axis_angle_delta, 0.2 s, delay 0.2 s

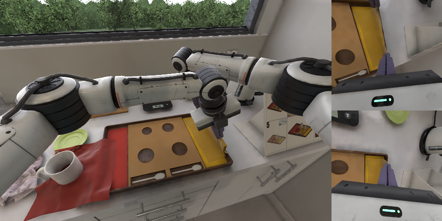R 630 -186 92, 17 -39 -91, 12 -90 41, 2. L 464 -218 93, 17 -39 -91, 12 -90 41, 2. Base. Head -3 39. Camera 156 -5 465, 78 -4 -63, -5 -100 0

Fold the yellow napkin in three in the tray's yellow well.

right position: -0.1 0.9 -1.7; rotation: -0.96 -0.22 -0.16 3.3; gripper: 0.0
left position: -0.1 1.0 -1.7; rotation: -0.98 -0.15 -0.14 3.3; gripper: 0.0
base: 0.0 0.0 0.0
